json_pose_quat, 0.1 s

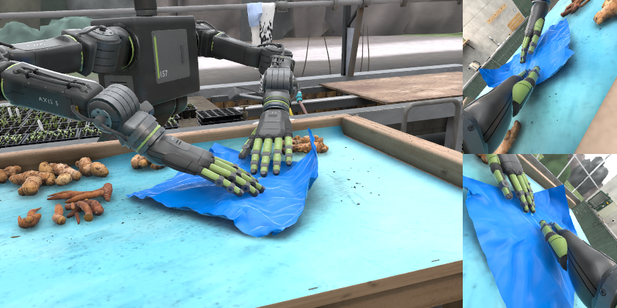R 467 -434 880, 13 6 -99, 90 41 14, 29, tips 55 104 74, 27 143 97, 4 154 102, -17 144 98, -40 123 85. L 496 -225 870, 6 -16 -99, -29 94 -17, 30, tips 55 -104 74, 26 -142 98, 5 -155 100, -18 -144 99, -39 -123 85. Camera 843 -971 1181, -48 82 -31, 87 49 -5
{"right": {"position": [0.467, -0.434, 0.880], "rotation": [0.038, 0.538, 0.840, 0.058], "gripper": 0.029, "thumb": [0.055, 0.104, 0.074], "index": [0.027, 0.143, 0.097], "middle": [0.004, 0.154, 0.102], "ring": [-0.017, 0.144, 0.098], "little": [-0.040, 0.123, 0.085]}, "left": {"position": [0.496, -0.225, 0.870], "rotation": [0.017, -0.147, 0.985, -0.084], "gripper": 0.030, "thumb": [0.055, -0.104, 0.074], "index": [0.026, -0.142, 0.098], "middle": [0.005, -0.155, 0.100], "ring": [-0.018, -0.144, 0.099], "little": [-0.039, -0.123, 0.085]}}

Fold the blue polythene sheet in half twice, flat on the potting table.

{"right": {"position": [0.481, -0.447, 0.871], "rotation": [0.043, 0.545, 0.835, 0.060], "thumb": [0.056, 0.104, 0.074], "middle": [0.004, 0.153, 0.102]}, "left": {"position": [0.496, -0.222, 0.864], "rotation": [0.015, -0.149, 0.986, -0.068], "gripper": 0.015, "thumb": [0.055, -0.103, 0.075], "index": [0.025, -0.133, 0.106], "middle": [0.004, -0.154, 0.102], "ring": [-0.018, -0.143, 0.099], "little": [-0.039, -0.122, 0.086]}}
